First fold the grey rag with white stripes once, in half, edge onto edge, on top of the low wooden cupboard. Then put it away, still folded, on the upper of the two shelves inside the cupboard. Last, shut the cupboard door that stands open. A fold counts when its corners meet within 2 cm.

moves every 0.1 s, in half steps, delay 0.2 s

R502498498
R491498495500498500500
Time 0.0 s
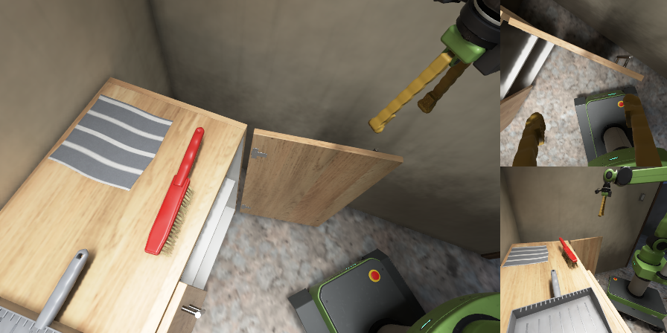C564 R572591320500600500591500542096e660505205

R475500494500496500494
R450504490500492500500
R427508486500488500492
R406510484500484500500
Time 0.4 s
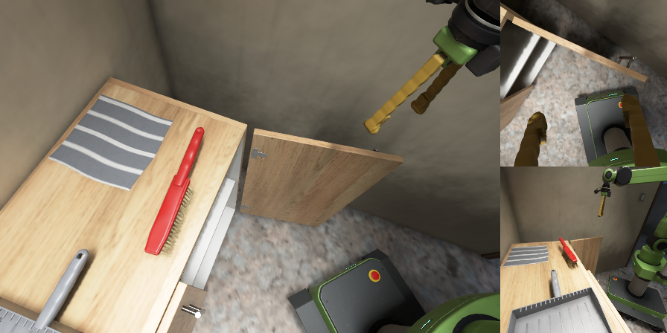C564 R569591319500600500590500544090e659504206

R395512481500482502493
R391512480500482502500
R389510480500480502494
R389510482500480502500
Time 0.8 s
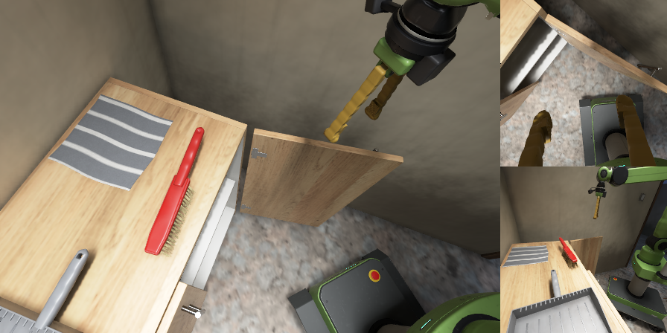C564 R548594316501600500584499554079e652504214

R389512480498482502493
R389512480498482502500
R389512482500482502493
R389510480500480502500
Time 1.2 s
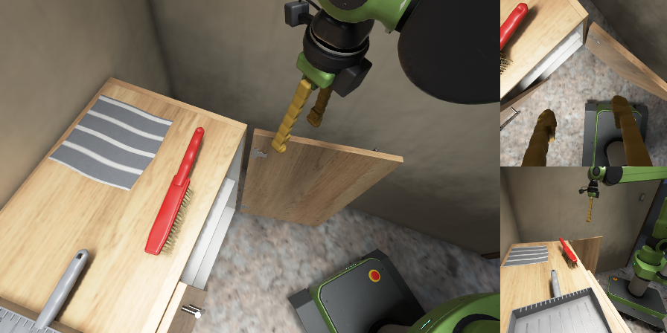C564 R525597313501600500576499565068e639506224

R389512480498480502493
R389512480498482502500
R389512482500482502493
R391510482500482502500
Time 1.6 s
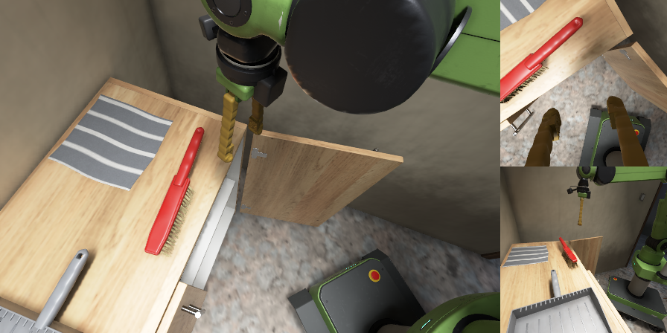C564 R501599309501600500566500575056e623510231

R389512480500482502493
R387512481500480502500
R389512480500480502493
R389512482500482502500
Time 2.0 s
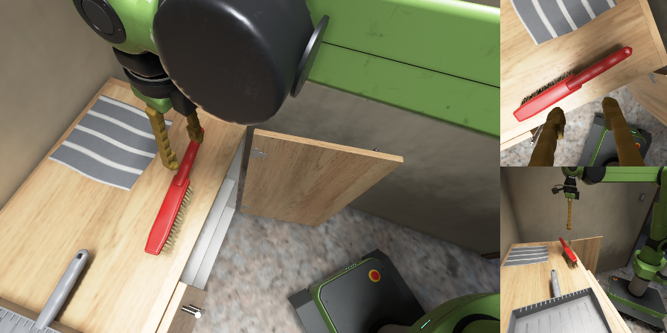C564 R478602306501600500555499583045e606517237

R391512482500482502495
R398510483499482504500
R406510482499484504500
R427506486500488502500
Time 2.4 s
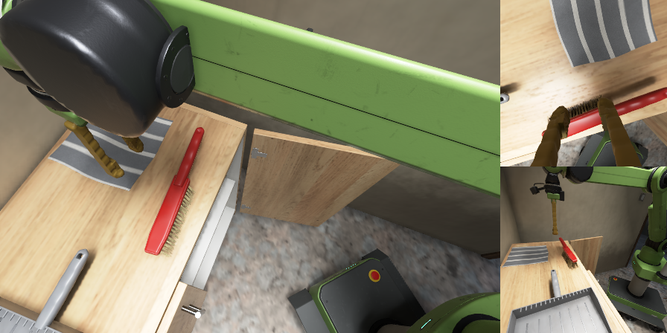C564 R454605302501600500543499590036e587528241

R447506489500490502500
R473500494
R491498497500498502497
R500498498
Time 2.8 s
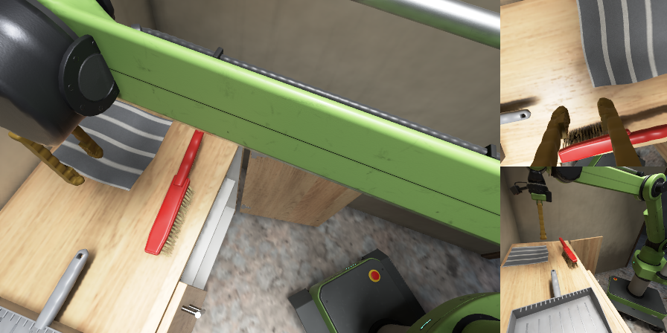C564 R440607300501600500535500594036e573540243

hold
hold
hold
hold
hold
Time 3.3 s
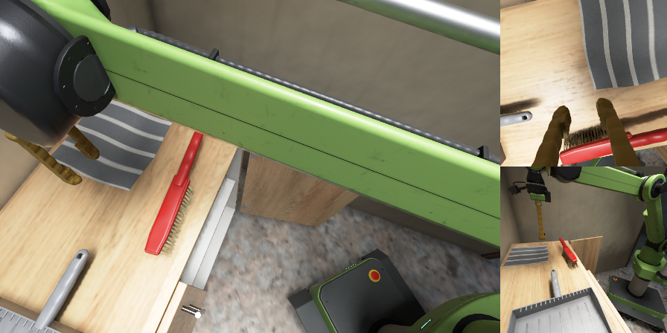C564 R439607300500600500535500594033e572540244

R502496498
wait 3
R494508503
R483522509
R471540519500502500500
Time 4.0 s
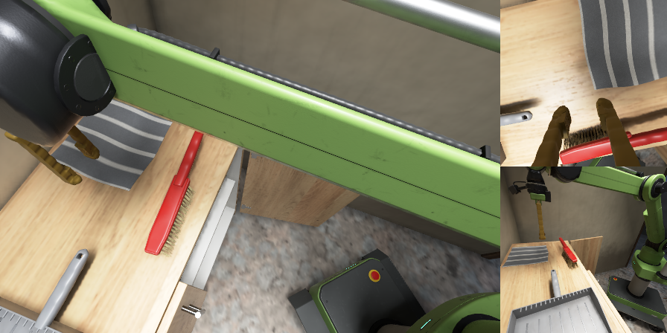C564 R439607300500600500535500594033e572540244

R462554527500502500496
R453568534
R449574535500500500494
R454574530
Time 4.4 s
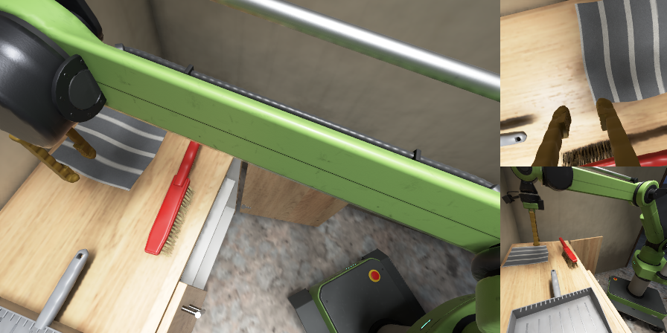C564 R433617305500600500536500593033e566548247

R462572525502502502500
R474564517
R486556511
R495544505
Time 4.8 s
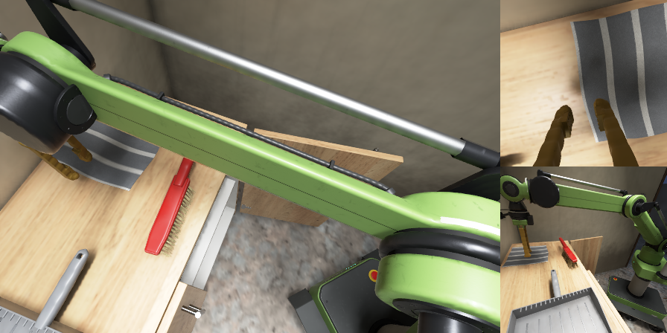C564 R424633311500600500536500593027e555564252

R498530500
R500514498
R502502498
hold
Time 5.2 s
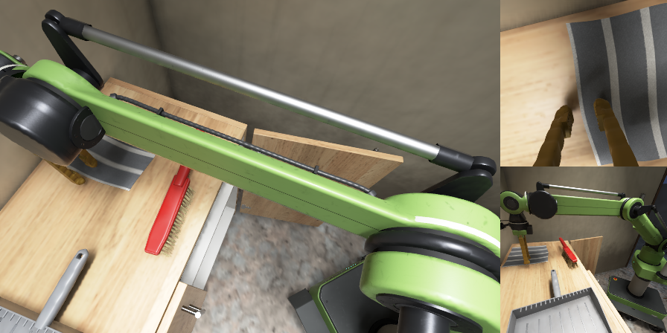C564 R422642312500600500536500593027e553568253

hold
R500498498
R500502498
R500508498
R502510498
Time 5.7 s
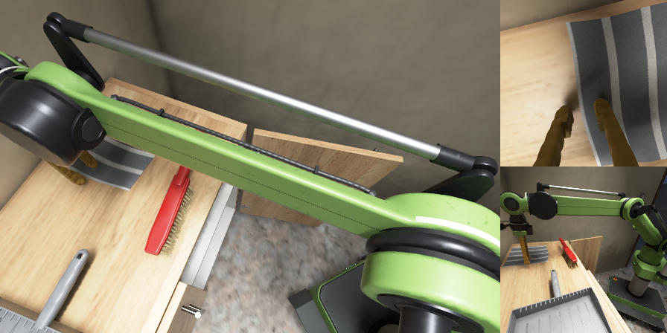C564 R422642312500600500536500593027e554568253

R502510498
R502508498
R500508500
R500508500
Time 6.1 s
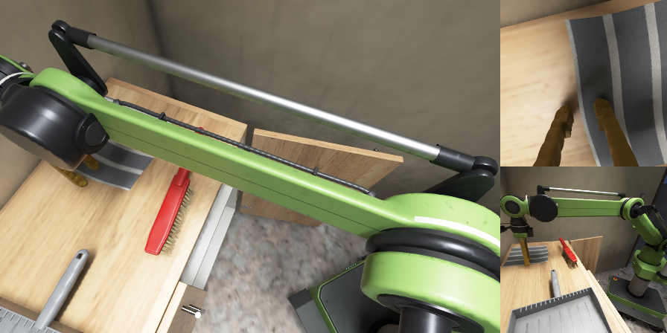C564 R422645312500600500536500593027e554568253

R500510498
R502498498
hold
hold
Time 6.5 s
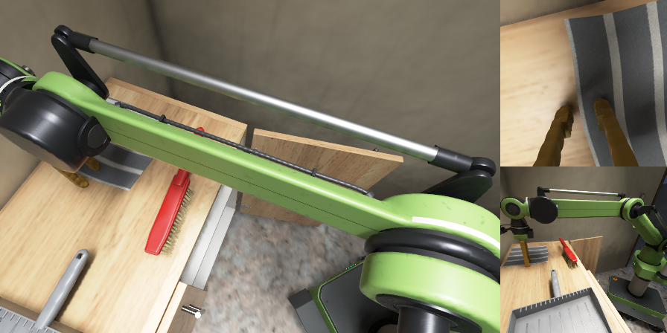C564 R422646312500600501536499593027e553568253

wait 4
R500500498
R500500498500500500493
R500500500
R503500504500500500487
R503500506
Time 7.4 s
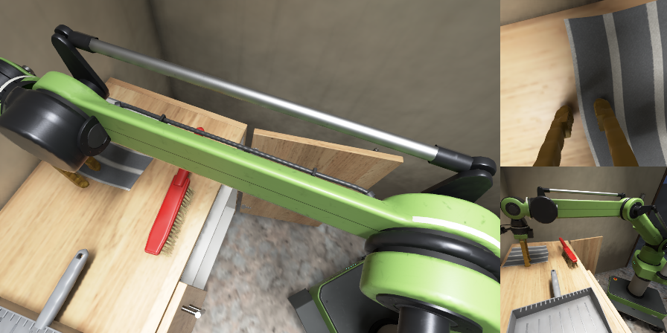C564 R422646312500600501536500593027e553568253

R503500506498500500486
R503500506
R503500506500500500500
R503502504
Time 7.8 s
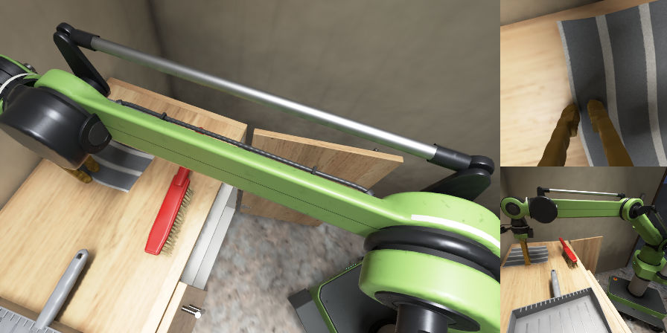C564 R423646314500600500536500593007e553569254

hold
R502500502490500504500
R502500502477500510497
R503500504469500511500
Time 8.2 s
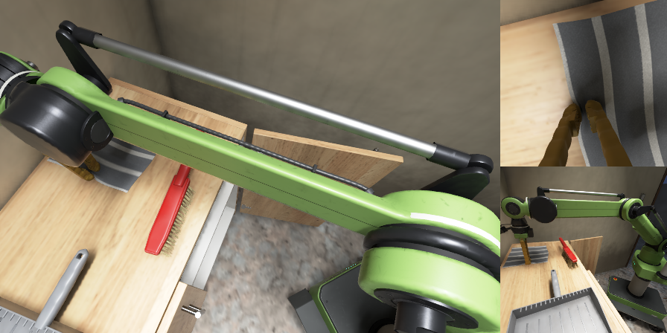C564 R423646314500600500536500593007e553569254

R502500502467500512500
R503502504469500511500
R501504504469500511500
R500504502479500508500
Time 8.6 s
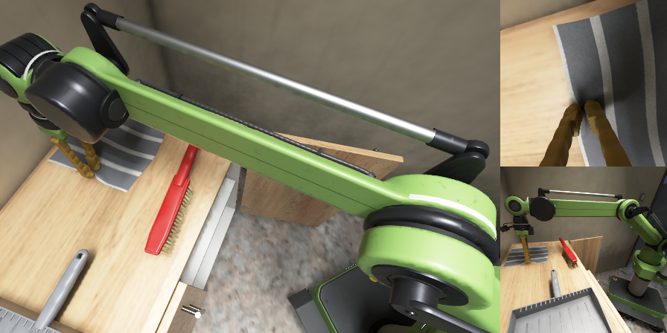C564 R423645315493598482536519591002e555570260

hold
hold
hold
hold
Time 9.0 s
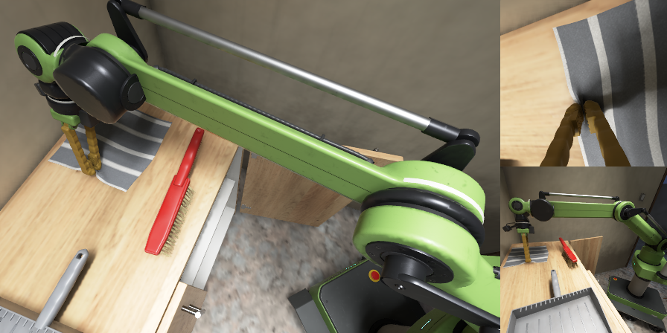C564 R424645316488594469534534588002e556573265

hold
R502498500492500503500
R502498502483500505500
R503494506473500509500
R501490506467500512500
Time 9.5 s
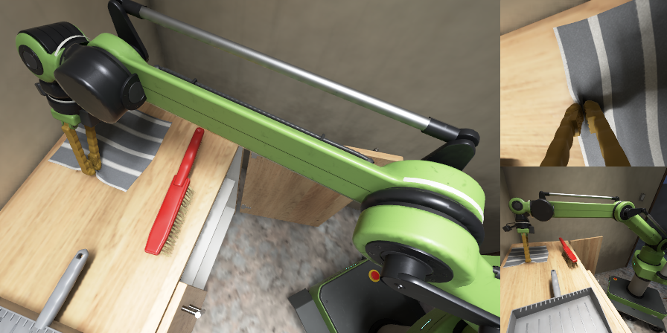C564 R424645316487594467534535587002e556573265

R506490509466500516500
R506492511467498518500
R507492515469498519500
R505494519471498519500
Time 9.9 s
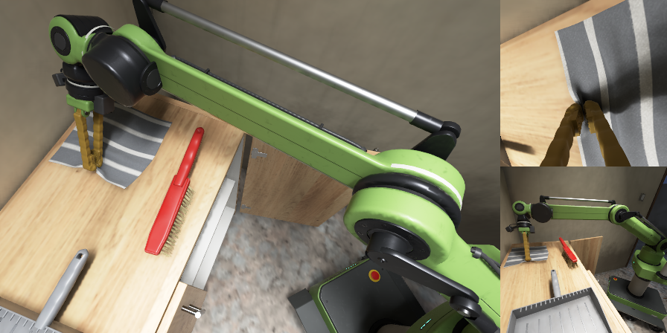C564 R424644317480583448530555578002e557578272

R510490521477500518500
R508492525486500515500
R510488525496500511500
R509494527501500508500
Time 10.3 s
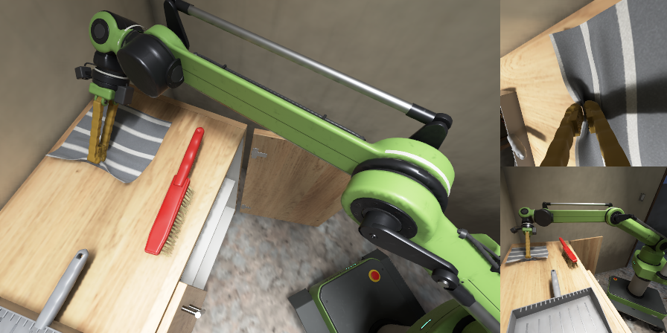C564 R426643322470568433521573565002e560583280

R510494525503500506500
R510496523505500503500
R506498513
hold
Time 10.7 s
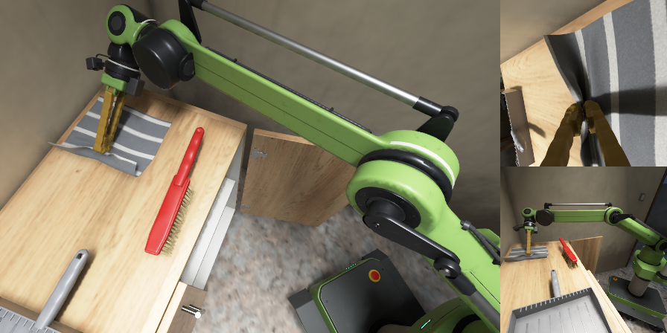C564 R428642327466565432516575564002e562583282

hold
hold
hold
hold
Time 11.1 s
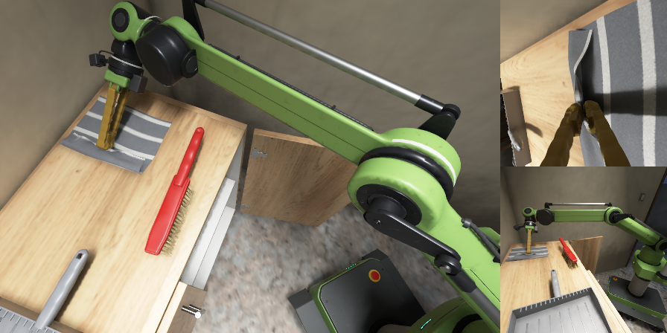C564 R429642329466566433515574565002e563582283

hold
hold
hold
hold
